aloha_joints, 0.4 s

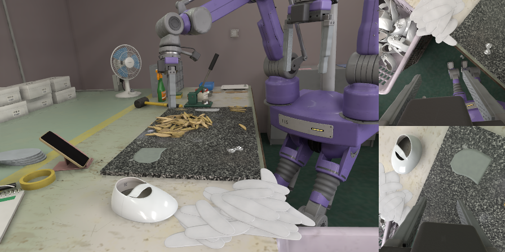R joints -1 21 104 12 72 23, 546 -118 181, 17 20 -97, -39 -89 -25, 58. L joints 4 -7 90 1 82 -4, 362 204 290, 0 -1 -100, 0 -100 1, 80. Torso joints 280. Camera 922 566 357, -51 -80 -31, -83 55 -6
[0.076, -0.130, 1.568, 0.017, 1.428, -0.078, 1.00, -0.022, 0.365, 1.807, 0.202, 1.259, 0.400, 0.72, 0.280]

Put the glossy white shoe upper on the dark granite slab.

[0.090, -0.135, 1.568, 0.013, 1.429, -0.090, 1.00, -0.079, 0.581, 1.823, 0.248, 1.133, 0.628, 0.64, 0.280]
